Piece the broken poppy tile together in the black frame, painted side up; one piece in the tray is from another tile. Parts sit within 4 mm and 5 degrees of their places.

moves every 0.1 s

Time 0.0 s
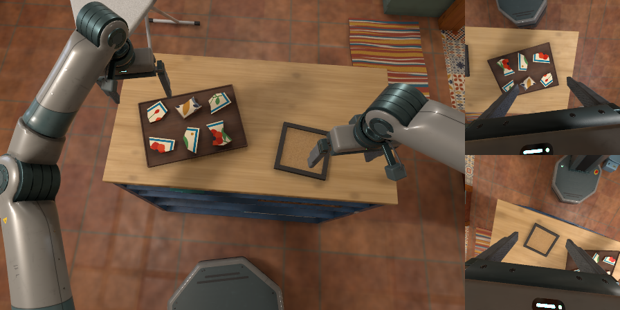C572 R563677303500600500401500489128e618585241 L439685348500600500401500489128e395649282

R499499499 L499499498
B500499495
B500498484
B501497469
B501495454
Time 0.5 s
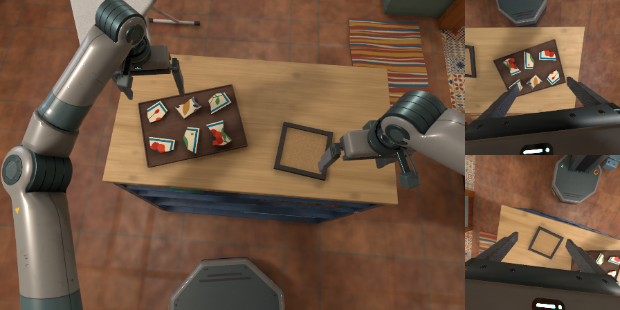C572 R572677298500600500400500495128e622585235 L451685352500600500400500495128e401649286

L502499499 B501493442
B501492434
B502491429
B502491429
B501492434
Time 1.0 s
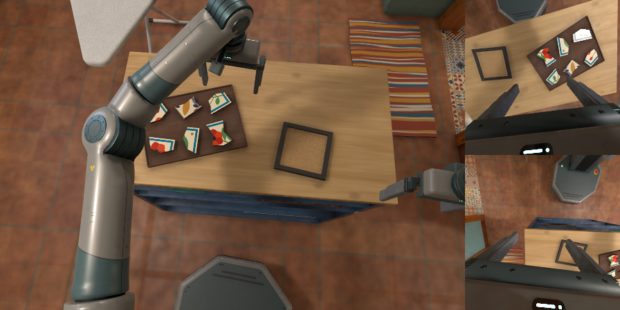C572 R607678275499600500402499520128e638585203 L502686357500600500402500520128e437648306

B500493442
B501495453
B501497468
B500498484
hold
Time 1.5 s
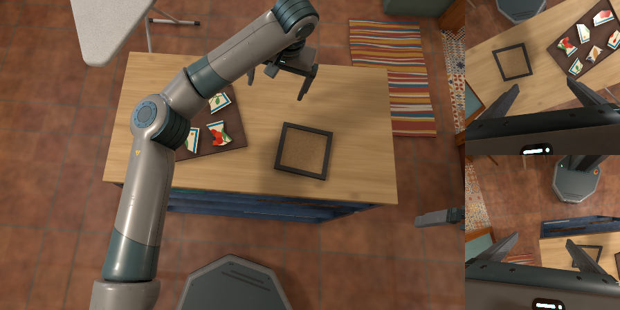C572 R621677260499600500405499532128e644585182 L528685355499600500405500532128e460648313

hold
hold
hold
L496501499500500500488
L490505500500499500477e491499501
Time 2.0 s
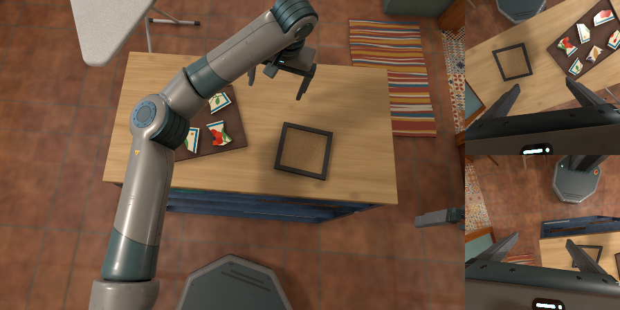C572 R621677260500600500405500532128e644585181 L527686355500600500405500532108e460649313

L475513502500496500500e472495502
L459520502500494500488e453492502
L443526503500492500500e437491500
L432529503500491499488e430499498
L426532504500489499500
